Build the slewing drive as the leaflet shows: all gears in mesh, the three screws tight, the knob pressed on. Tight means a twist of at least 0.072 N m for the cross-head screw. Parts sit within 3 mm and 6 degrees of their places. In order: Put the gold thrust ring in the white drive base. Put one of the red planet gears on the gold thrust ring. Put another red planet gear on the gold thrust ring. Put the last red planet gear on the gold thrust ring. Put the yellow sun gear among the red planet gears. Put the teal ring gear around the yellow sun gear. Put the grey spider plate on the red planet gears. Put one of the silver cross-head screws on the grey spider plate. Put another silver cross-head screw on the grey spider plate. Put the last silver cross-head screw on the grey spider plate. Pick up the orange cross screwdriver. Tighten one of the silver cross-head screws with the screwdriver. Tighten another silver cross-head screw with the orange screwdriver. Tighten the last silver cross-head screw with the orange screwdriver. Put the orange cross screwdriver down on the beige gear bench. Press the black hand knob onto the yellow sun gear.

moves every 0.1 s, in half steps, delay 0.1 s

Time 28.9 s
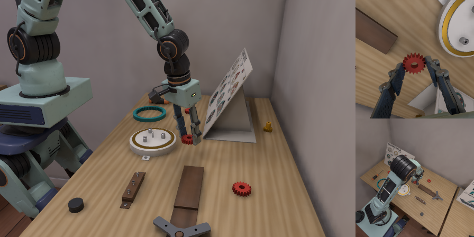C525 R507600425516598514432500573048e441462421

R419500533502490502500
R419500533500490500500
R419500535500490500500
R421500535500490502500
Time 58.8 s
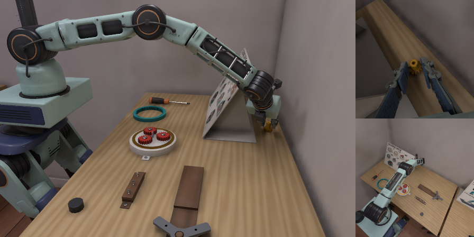C525 R585611471538571560584501446029e482520441

hold
hold
R500500500500500500482
hold
hold
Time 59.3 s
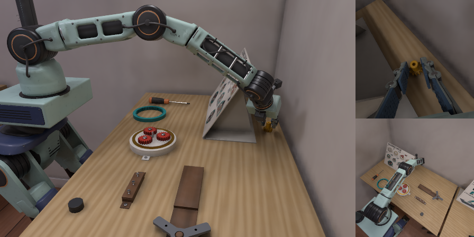C525 R585611471538571560584501446029e482520441

hold
hold
R500500500500500500493
R500500500500500500504
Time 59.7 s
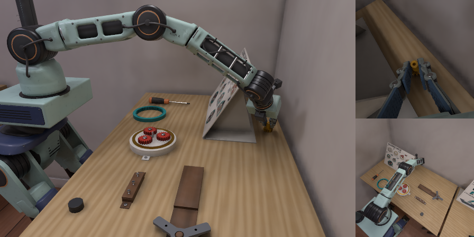C525 R585611471538571560584501446017e482520441

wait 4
R500496500
R500492498
R500490498
R497490494
R494488477
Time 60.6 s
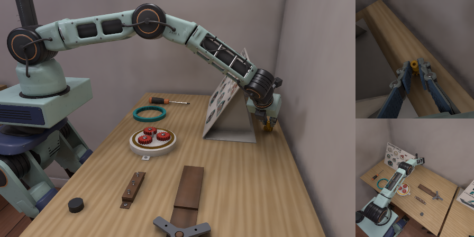C525 R585610471538571560584501446017e482519441

R492484457
R490484447
R488484447
R489484449
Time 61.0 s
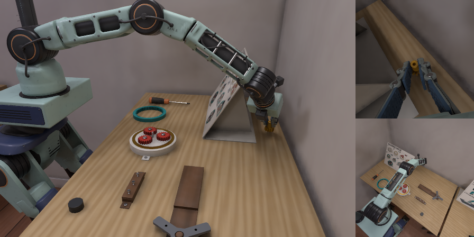C525 R583607463538571559584501446017e481515437

R490484447e495488483
R491484449
R487484450
R469484443500498500500
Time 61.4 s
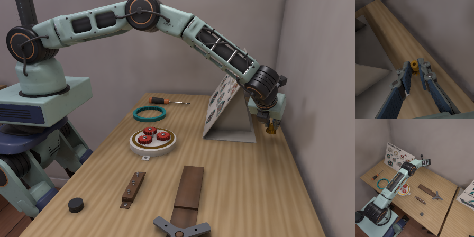C525 R581603452538571560584501446017e480513432

R448482440500496500500
R441478442500494500500
R440478440500492502500
R440480438500492502500
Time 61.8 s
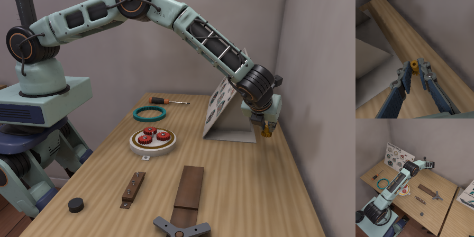C525 R571599439537571560585500448017e476504425

R437480442500494502500
R426484463500492502500
R420492484500490500500
R418498495500490500500
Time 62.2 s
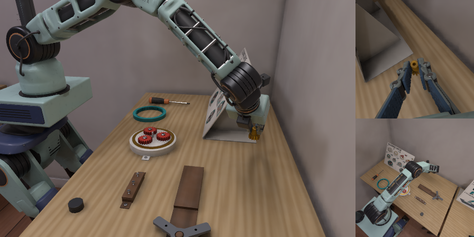C525 R556595428534571562588500452017e471495419

R416498495500490502500e476462500
R413498493500490502500
R414496495500488502500
R416496495500488502500
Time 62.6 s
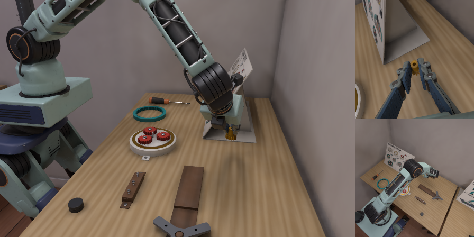C525 R538594427530570564591500458017e464485418

R418496497500490502500
R416498495500490502500
R416498497500490502500
R421502510500490502500
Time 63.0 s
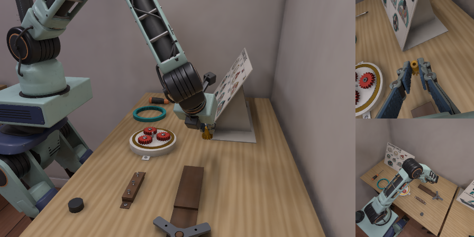C525 R519593426525571566593500464017e458478417

R426504528500490502500
R430504537498492502500
R430504539498492500500
R430504539500492500500
